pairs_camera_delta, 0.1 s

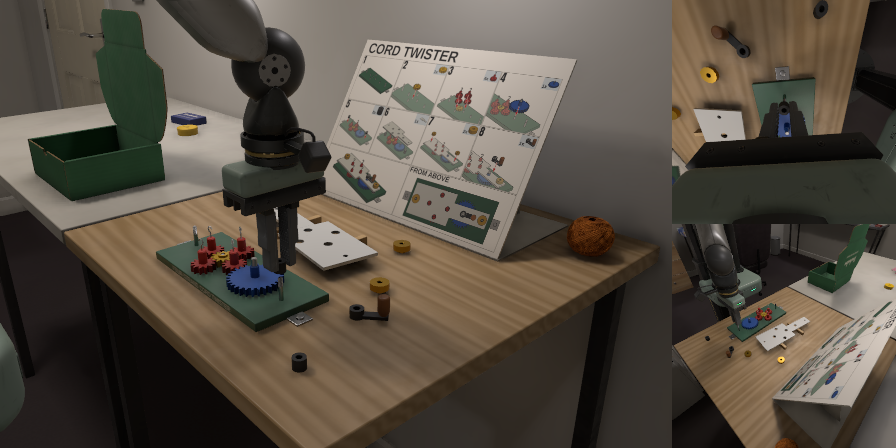R -68 39 731, 2 92 38, -77 26 -59, 14. Camera 383, -2 -92 -38

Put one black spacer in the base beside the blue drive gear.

position x=+0 y=+3 z=+1 rotation rx=+0.1 ry=+0.0 rz=-0.1 grip=-14
